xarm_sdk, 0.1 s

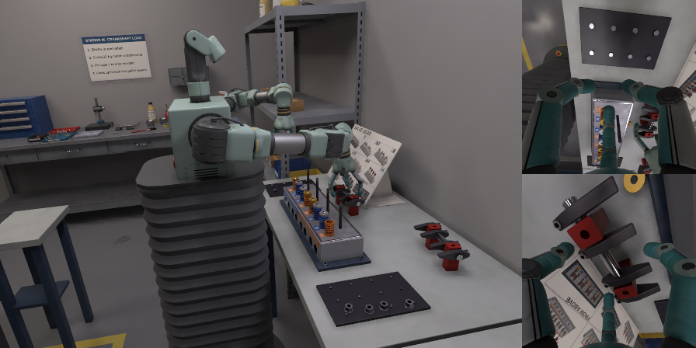R 571 118 85, 14 1 -99, -55 83 -7, 101, tips 0 -58 147, 50 29 146, -51 29 147. L 377 359 224, 0 0 -100, 82 57 0, 41, tips 0 28 146, 25 -14 146, -25 -14 147. Base. Camera 34 -1056 625, 15 93 -34, 98 -18 -6
right.set_servo_cartesian([570.5, 117.9, 85.2, -176.0, 7.0, -145.7])
right.set_gripper_position(601)
right.move_thumb(0.0, -58.4, 146.5)
right.move_index(50.4, 29.1, 146.5)
right.move_middle(-50.5, 29.0, 146.7)
left.set_servo_cartesian([376.9, 358.6, 224.0, -180.0, 0.2, 125.0])
left.set_gripper_position(243)
left.move_thumb(0.0, 27.9, 146.1)
left.move_index(24.6, -14.5, 146.2)
left.move_middle(-24.7, -14.2, 146.7)
base.move(0.0, 0.0, 0.0)

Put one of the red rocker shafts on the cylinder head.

right.set_servo_cartesian([571.1, 117.6, 65.5, -175.9, 7.1, -145.7])
right.set_gripper_position(534)
right.move_thumb(0.0, -52.0, 146.5)
right.move_index(45.9, 26.6, 146.5)
right.move_middle(-46.6, 27.0, 146.7)
left.set_servo_cartesian([376.9, 358.7, 224.0, -179.9, 0.2, 125.0])
left.move_thumb(0.0, 27.1, 146.1)
left.move_index(24.2, -14.3, 146.1)
left.move_middle(-24.7, -14.1, 146.8)
